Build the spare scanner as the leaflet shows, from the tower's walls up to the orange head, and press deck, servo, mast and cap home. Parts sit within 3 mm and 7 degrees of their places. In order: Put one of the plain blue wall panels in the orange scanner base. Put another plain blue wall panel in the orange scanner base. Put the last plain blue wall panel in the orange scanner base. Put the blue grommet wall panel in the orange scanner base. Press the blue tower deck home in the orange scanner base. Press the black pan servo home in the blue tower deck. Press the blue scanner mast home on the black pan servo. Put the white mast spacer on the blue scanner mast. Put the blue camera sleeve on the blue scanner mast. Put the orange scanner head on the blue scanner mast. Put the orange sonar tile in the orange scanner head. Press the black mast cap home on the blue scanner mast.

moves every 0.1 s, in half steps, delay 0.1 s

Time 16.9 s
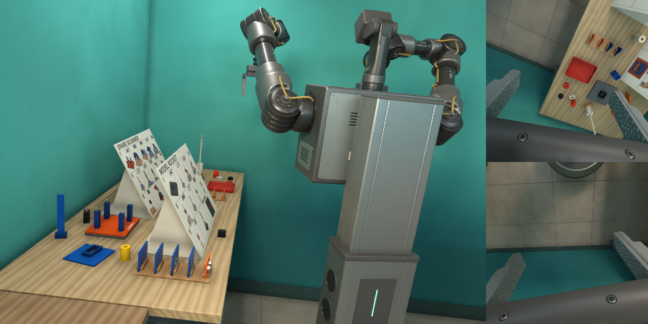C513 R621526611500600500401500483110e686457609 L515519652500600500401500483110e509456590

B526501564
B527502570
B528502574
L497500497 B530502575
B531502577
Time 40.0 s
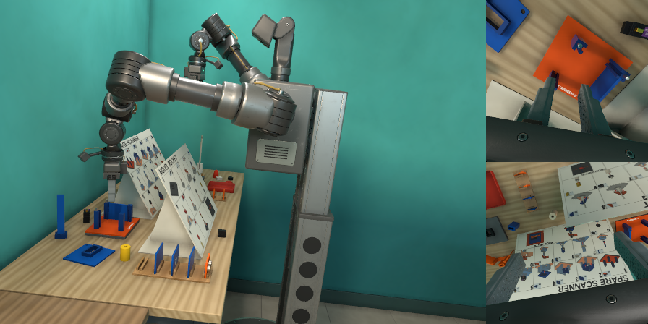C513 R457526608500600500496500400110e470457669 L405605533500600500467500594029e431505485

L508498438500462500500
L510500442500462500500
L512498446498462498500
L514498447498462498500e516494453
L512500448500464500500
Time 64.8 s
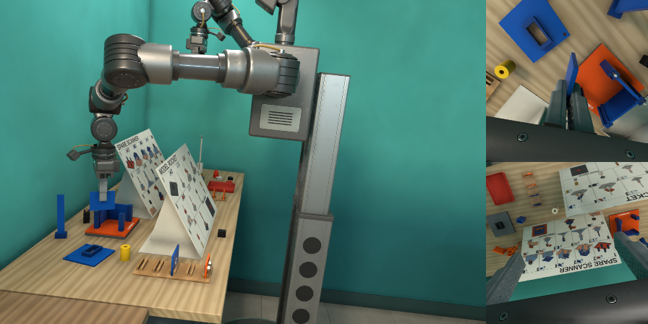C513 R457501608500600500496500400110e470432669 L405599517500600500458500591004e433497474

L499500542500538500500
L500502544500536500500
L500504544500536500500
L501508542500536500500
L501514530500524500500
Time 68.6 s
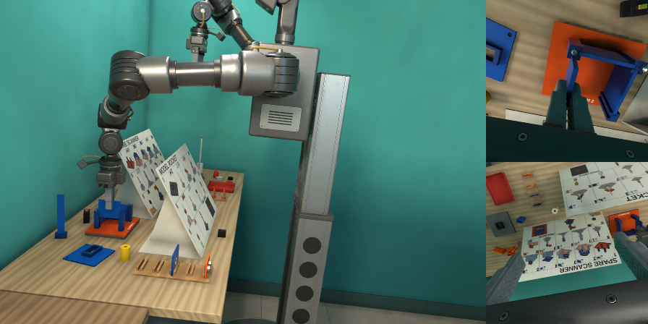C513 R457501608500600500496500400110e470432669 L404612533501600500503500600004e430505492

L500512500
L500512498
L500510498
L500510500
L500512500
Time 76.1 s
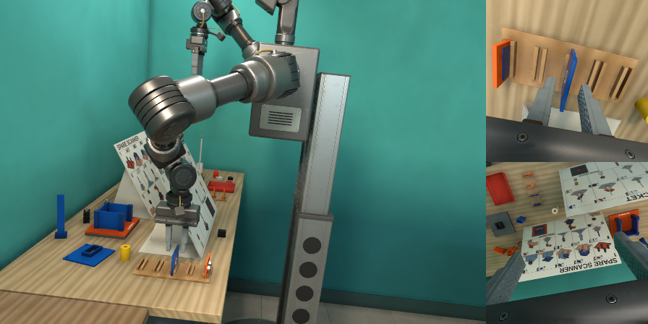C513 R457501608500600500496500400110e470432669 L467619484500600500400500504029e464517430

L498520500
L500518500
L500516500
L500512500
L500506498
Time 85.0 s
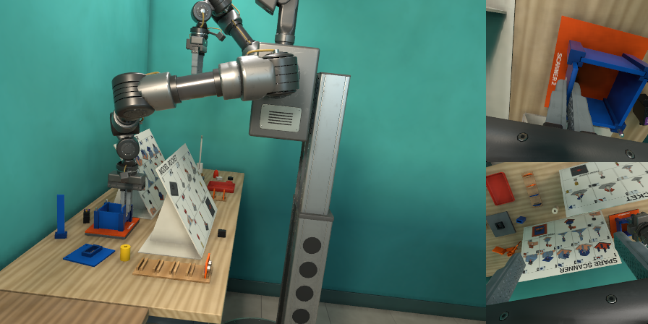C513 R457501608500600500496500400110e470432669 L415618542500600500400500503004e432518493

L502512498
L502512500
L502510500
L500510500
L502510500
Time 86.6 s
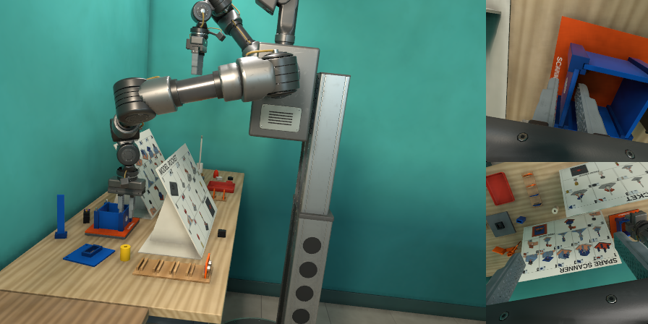C513 R457501608500600500496500400110e470432669 L415622542500600500400500503022e433521494

L498440496
L498434486500500500504
L491448462500504500500
L486474436500508500504
L483490419500510498500
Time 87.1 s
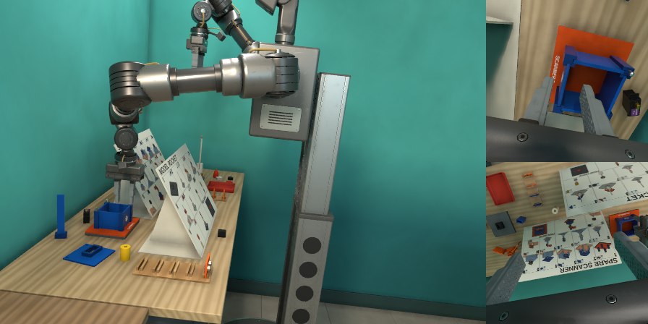C513 R458501608500600500496500400110e470432669 L414608537500600500400500505038e431511488

L481496411500510498503
L481500411500510500500
L481504413500510500504e518486437
L481512413500510500500e516490447
L479520415500512500500
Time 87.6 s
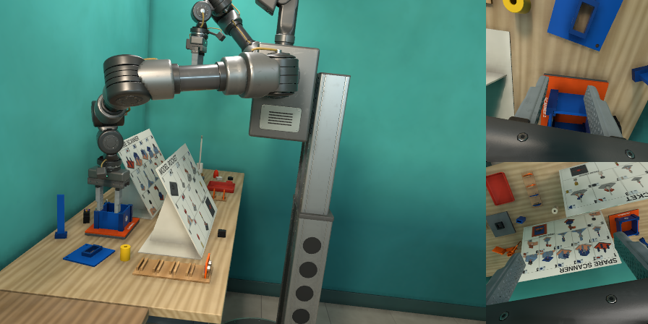C513 R457501608500600500496500400110e470432669 L409608514500600500401500515045e435508471

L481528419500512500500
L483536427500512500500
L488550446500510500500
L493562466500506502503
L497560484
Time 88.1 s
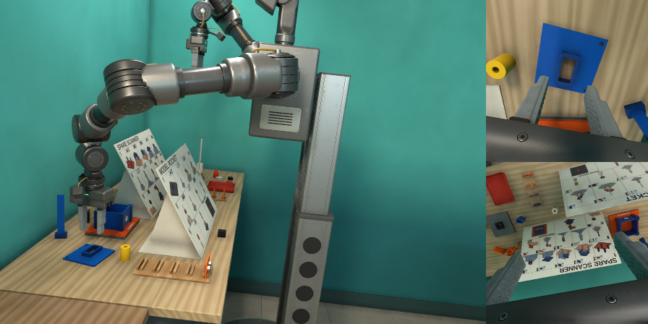C513 R457501607500600500496500400110e470432669 L404618496501600500403501524045e439511462

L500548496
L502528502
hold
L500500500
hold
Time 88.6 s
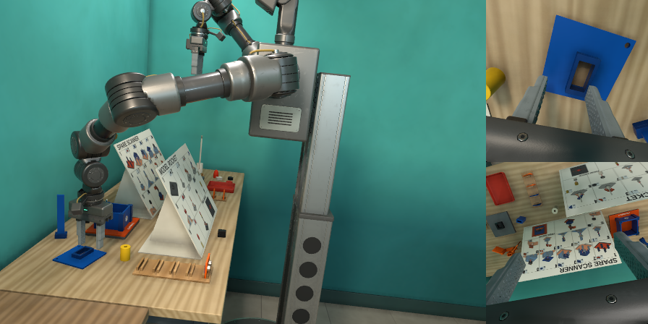C513 R457501608500600500496500400110e470432669 L404627495500600500403500525048e439518463

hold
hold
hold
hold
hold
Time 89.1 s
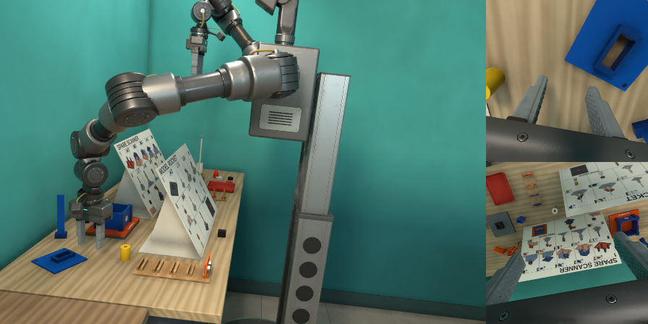C513 R457501608500600500496500400110e470432669 L404626495500600500403500525048e440518463

L492498492500504500500
L479498485500510500500
L465498475500516500500
L457500467500522500500
L453498464500524500500
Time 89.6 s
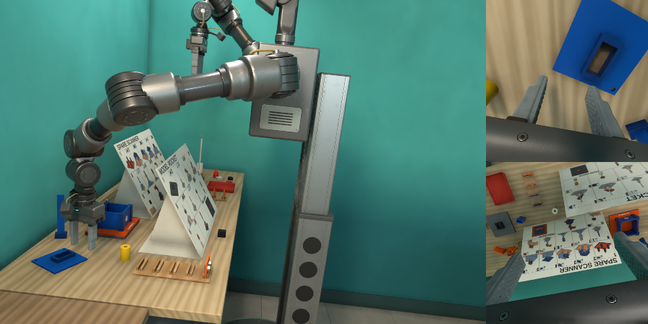C513 R457501608500600500496500400110e470432669 L399626491500600501406500533048e439517465

L453498464500524500500
L459498473500518500500
L469498481498514500500
L484498491
hold
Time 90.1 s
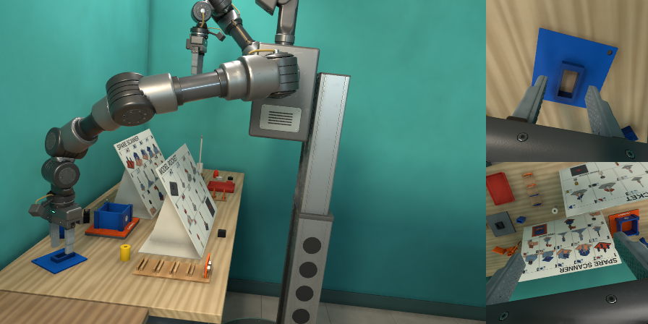C513 R457501608500600500496500400110e470432669 L389626484501600500413500549048e436518471

hold
hold
L500506500
L500510502
L500516504
L500520504
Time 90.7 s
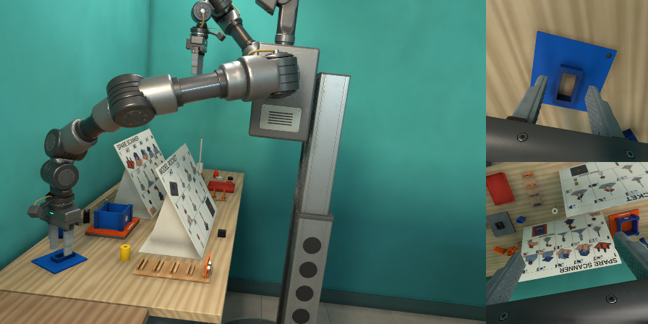C513 R457501608500600500496500400110e470432669 L388627484500600500413500549048e436519473

L500522502
L500522500
L500518500
L500512502
L500506500
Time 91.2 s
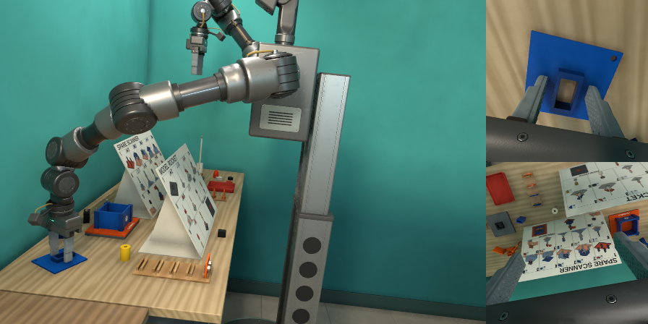C513 R457501608500600500496500400110e470432669 L388632485500600500413500549048e437524476

L500502500
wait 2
L500500500500500500460
L500500500500500500460
L500500500500500500460
L500500500500500500460
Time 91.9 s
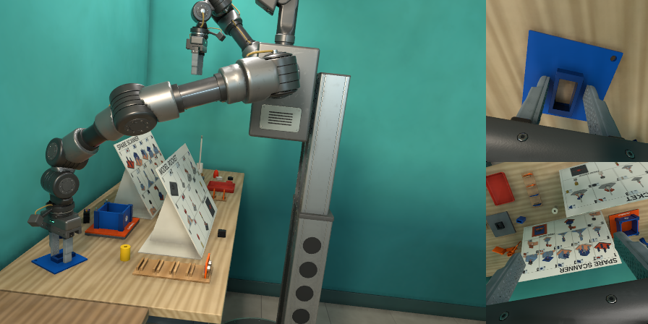C513 R457501608500600500496500400110e470432669 L388633485500600500413500549035e437524477

L500500500500500500471
hold
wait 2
L502482500
L502462498
L502440498
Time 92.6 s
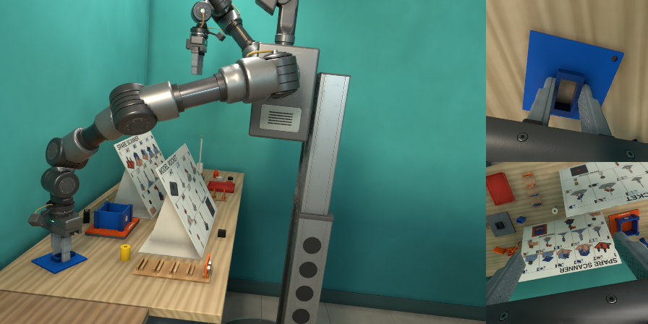C513 R457501608500600500496500400110e470432669 L388632485500600500413500549029e437523476

L506430502
L515432516500490500500
L523442531500480500500
L530450547500474498500
L534454557502470498500e498472490
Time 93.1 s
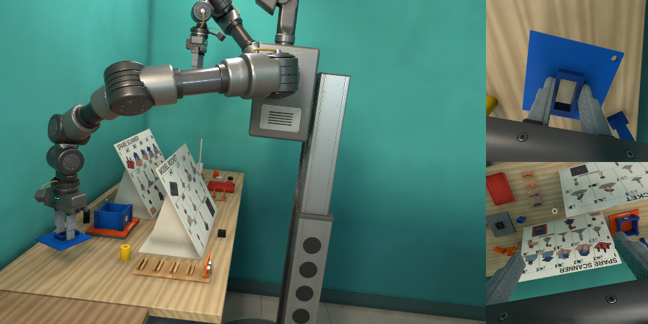C513 R457501607500600500496500400110e470432669 L391616488499600500409500542029e437511466

L536458561502468500500e498472494
L534464561500470500500e496484502
L526474567500478498500e491496520
L519486575500486498500e485500539
L511494580500490500500
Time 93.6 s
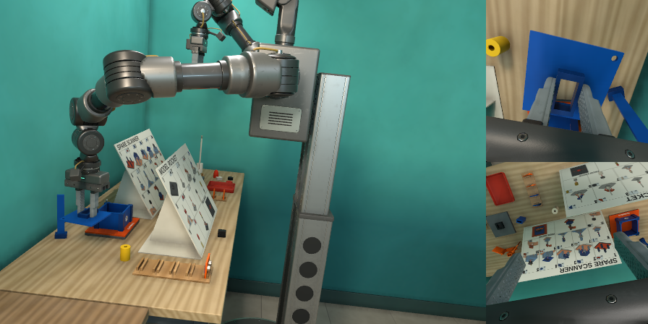C513 R458501608500600500496500400110e470432669 L400606503500600500402500518029e436506465

L509500582500492500500
L507500582500492500500
L507500580500492500500
L509500578500492500500
L509500578500494500500
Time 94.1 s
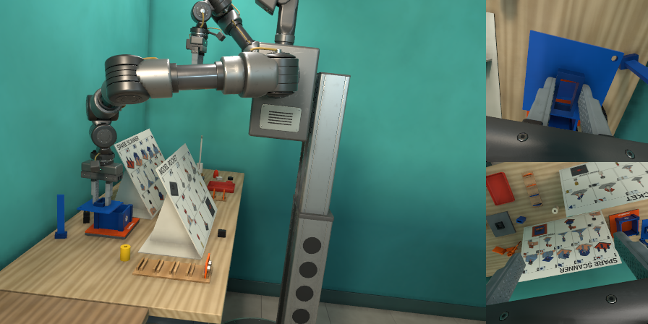C513 R457501608500600500496500400110e470432669 L402605524500600500400500510029e432508480

L509500578500494500500
L508504572502492500500
L506512550
L505520524500498500500
L502516508
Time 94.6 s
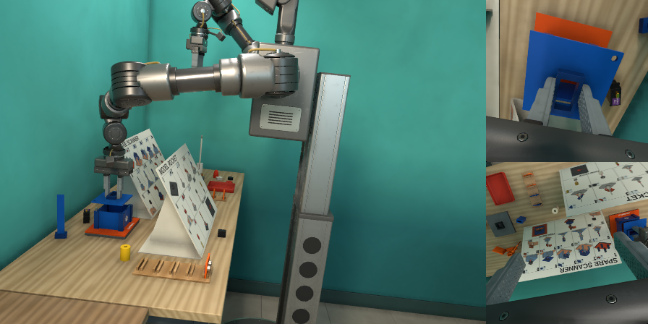C513 R457501608500600500496500400110e470432669 L404606542500600500400500504029e431511494

hold
hold
hold
hold
L500502500
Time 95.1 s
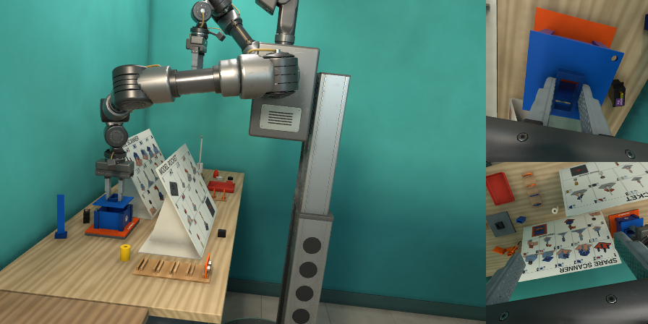C513 R457501608500600500496500400110e470432669 L404608543500600500400500504029e431512496

L500506500
L500510500
L500510500
L500506500
hold
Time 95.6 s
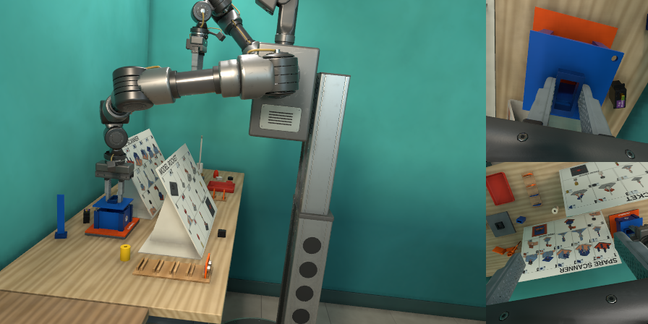C513 R457501608500600500496500400110e470432669 L404610543500600500400500504029e431514496

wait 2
L502500502
hold
L502502504
L502504502
L502506500
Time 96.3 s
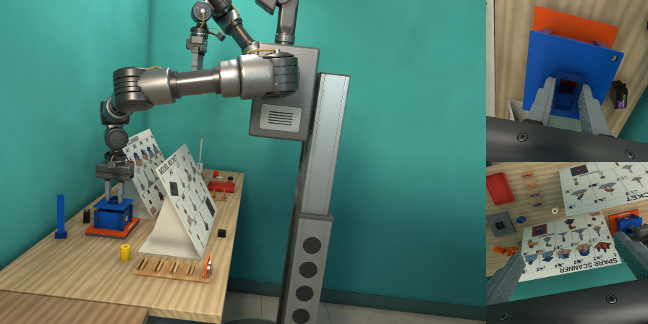C513 R457501608500600500496500400110e470432669 L405611544500600500400500504029e431514497

L502506500e498494504
L500506498e498494504
L500504500e500502502
L500504500
L500506500
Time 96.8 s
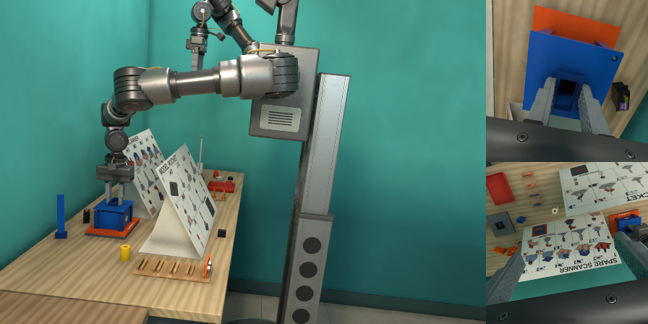C513 R457501608500600500496500400110e470432669 L405612544500600500400500504029e431514497

L500506500
L502506500
L502506500
L502508500
hold
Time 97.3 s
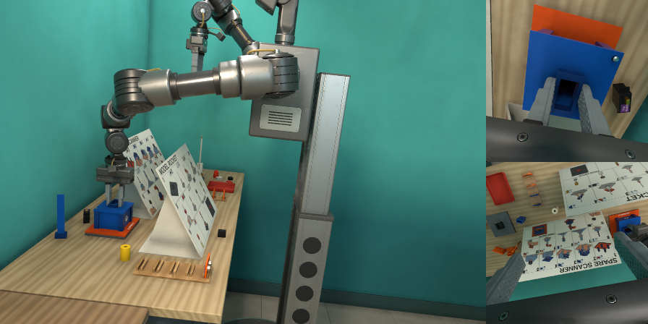C513 R457501608500600500496500400110e470432669 L405614544500600500400500504029e431515498

L500508500
hold
hold
hold
hold
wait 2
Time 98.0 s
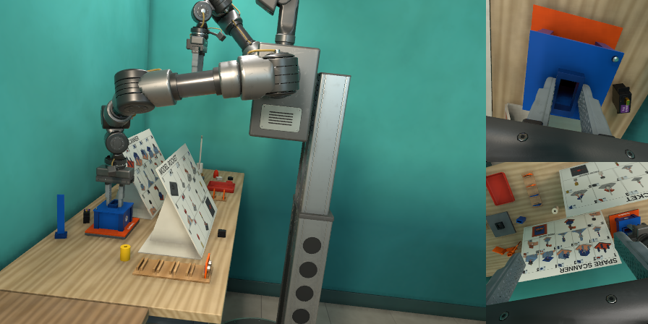C513 R458501608500600500496500400110e470432669 L405614544500600500400500504029e431515498

L502508500
L502510500
L502512500
hold
hold
L502514500
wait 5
L502512500
hold
L502508500
L502504502
L502502502
L502498502
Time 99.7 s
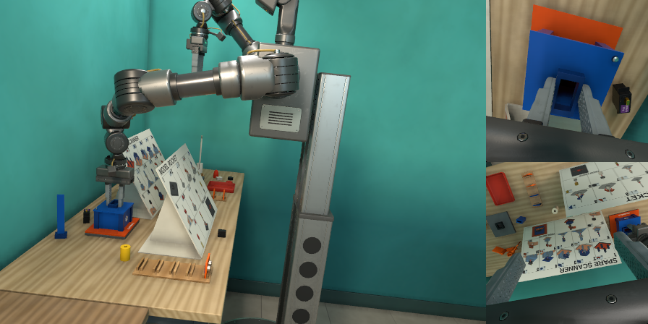C513 R457501608500600500496500400110e470432669 L405614544500600500400500504029e431515498

hold
L502496502
hold
hold
hold
hold
hold
hold
hold
L502498500
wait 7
L500500500500500500514
L500500500500500500513
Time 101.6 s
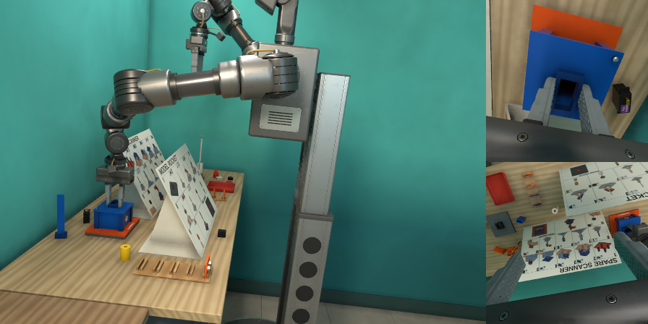C513 R457501608500600500496500400110e470432669 L405614544500600500400500504029e431515497

hold
hold
L500500500
hold
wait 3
L500482498
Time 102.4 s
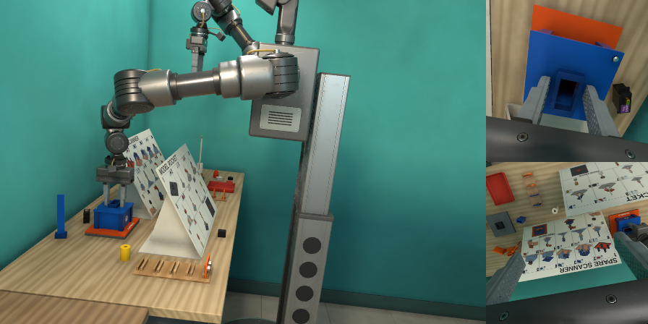C513 R457501608500600500496500400110e470432669 L405614544500600500400500504042e431515498

L500462498
L492442500500498500500
L484434505500496500500
L466438511500486500500
L451452518500478498500e495462540
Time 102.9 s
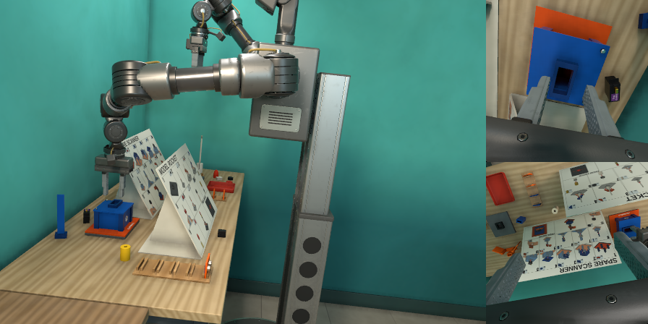C513 R457501607500600500496500400110e470432669 L403603544500600500400500502042e430509496

L435460522500472500500e494462562
L427462525500472500500e501472574
L427464525500472500500
L431464522500472500500
L443470516498478500500
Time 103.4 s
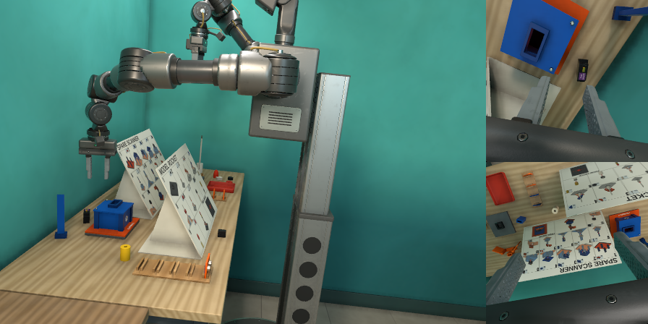C513 R457501608500600500496500400110e470432669 L387592550501600501402501479042e430501512

L458478513500484502500e525512593
L476486511e516508553
Le507502518
hold
hold
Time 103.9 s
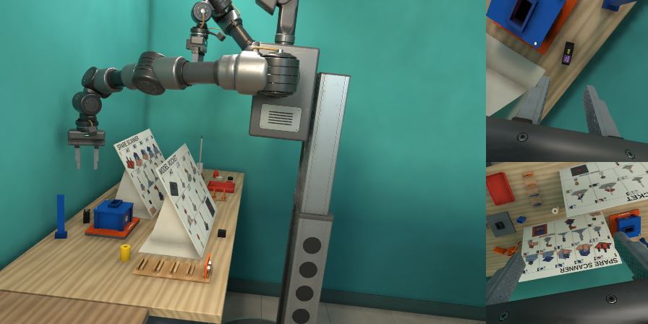C513 R457501608500600500496500400110e470432669 L378587553500600501405501467042e434503531

hold
hold
hold
hold
L500500498
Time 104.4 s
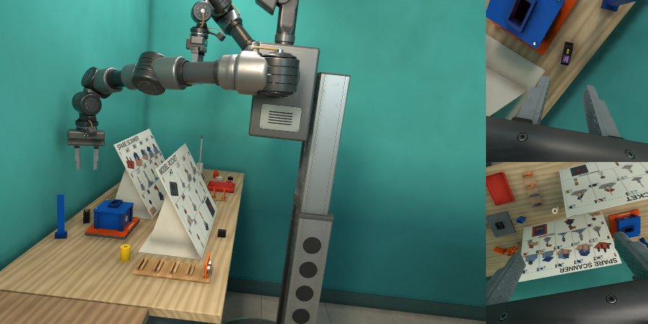C513 R457501608500600500496500400110e470432669 L378587553500600501405500467042e434503531

hold
R500502500
L500502500
R500502500
R500502500e502504500 L500502502e500504500
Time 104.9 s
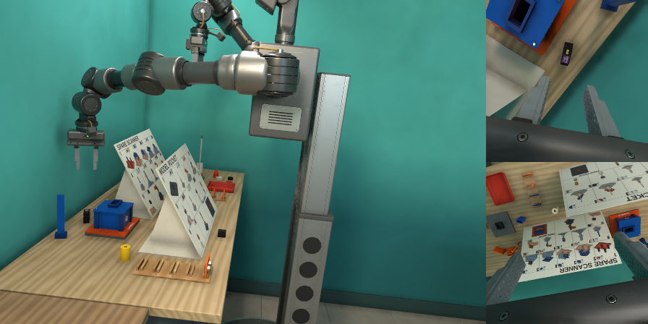C513 R457502608500600500496500400110e470432670 L377587553500600501405500467042e434503531

R502504500 L500504500e500504498
R502504500
L500502500
R500504500e500504498 L502504500e500504500
R500506500e500506498 L502506500e500508498
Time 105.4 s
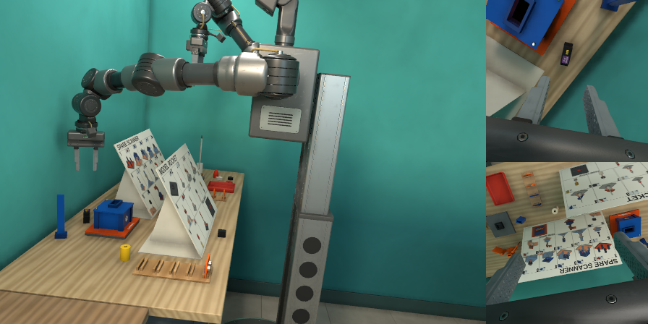C513 R457502608500600500496500400110e470433670 L377588553500600501406500467042e434504531

Re500508500 L500506500e500506500
R500504498 L500504500e500504498
R500506498 L500504500e500504500
R500506500 L500506500e500506500
R502506500 L500506500
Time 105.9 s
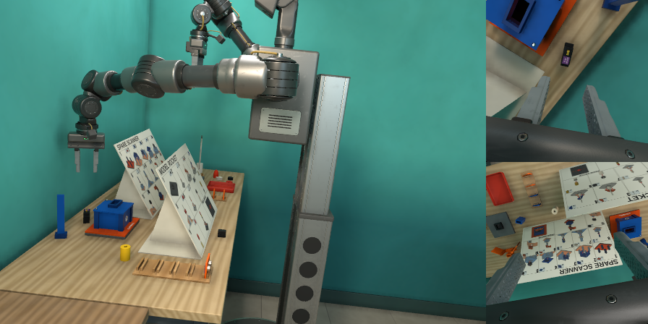C513 R457504608500600500496500400110e470435669 L378590553500600501405500467042e434505530

R502506500 L500506500
R500508500e502506500 L500506500e500508500
R500508500e504508500 L502508500e500510500
R500508500e502510500 L500508500e500508500
R500506500e500508500 L500506498e500506500
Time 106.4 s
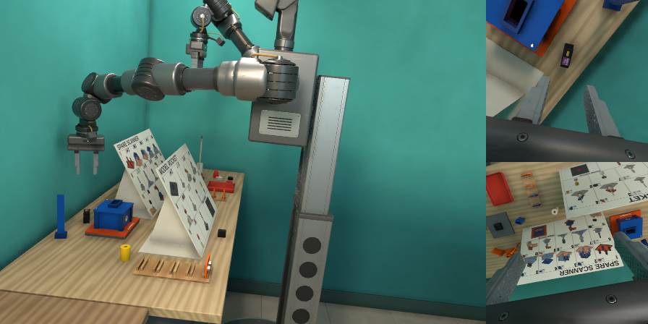C513 R457506608500600500496500400110e470437669 L378592553500600501405500467042e434508531

R500508500e500508500 L500508500e500508500
R500508500e500508500 L500510500e500508500
R500508500e500510500 L500510500e500510500
R502510500e500510500 L502508500e500510500
R502510500e500510500 L500508500e500510500
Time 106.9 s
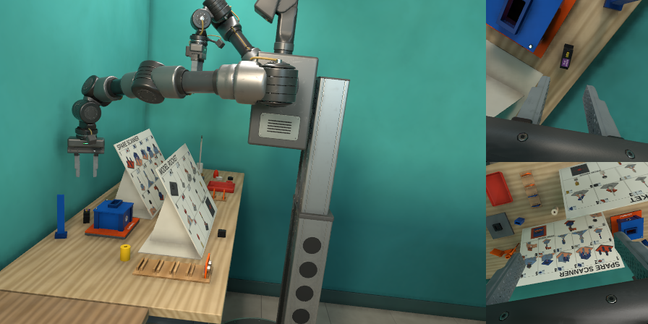C513 R457508608500600500496500400110e470439669 L377594553500600501405500467042e434510531

R500510500e500510500 L500508500e500508500
R500510500e500510500 L500510500e500510500
R500510500e500510500 L500510500e500510500
R500510498e500510500 L500510500e500510500
R500510498e500510500 L502510500e500510500
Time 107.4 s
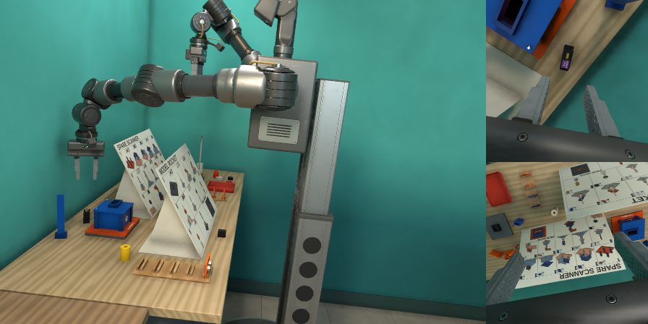C513 R457511608500600500496500400110e470441670 L377596553500600501405500467042e434512531

R500510500e500510500 L502510500e500510500
R502510500e500512500 L500510498e500512500
R502510500e500512500 L500510498e500512500
R500510500e502512500 L500512500e500510500
R500510500e502510500 L500512500e500510500
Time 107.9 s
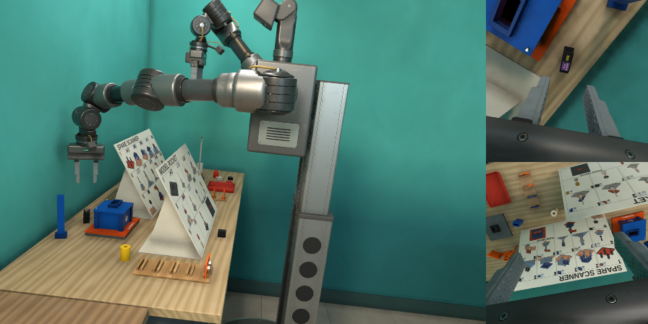C513 R458513608500600500496500400110e470444669 L378599553500600501405500467042e434515531

R500512500e500512500 L500512500e500512502
R500512500e500512500 L500510500e500510502
R500512500e500512500 L500510500e500510500
R500510500e500512500 L500510500e500510500
R502510500e500512500 L500512500e500512500
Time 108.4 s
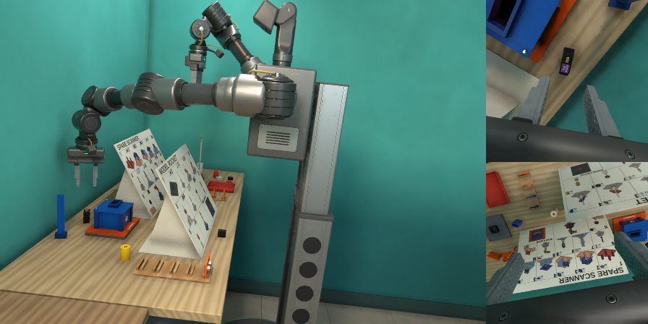C513 R457517608500600500496500400110e470447669 L377602553500600501405500467042e434518531

R502510498e500512500 L502512500e500512500
R500512500e500510500 L502510500e500512500
R500512500e500510500 L500510500e500510500
R500512500e500512500 L500512500e500510500
R500510500e500512500 L500512500e500512500
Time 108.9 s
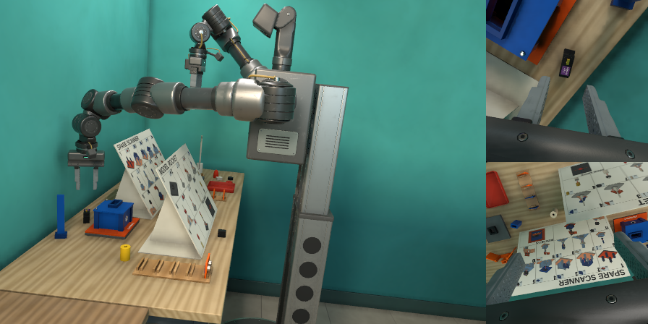C513 R457519608500600500496500400110e470450670 L378605553500600501405500467042e434521531

R500510500e500512500 L500510500e500512500
R500510500e500512500 L500510500e500510500
R502510500e500510500 L500510500e500510500
R502512500e500510500 L500510500e500510500
R500512498e500510500 L500512500e500512500
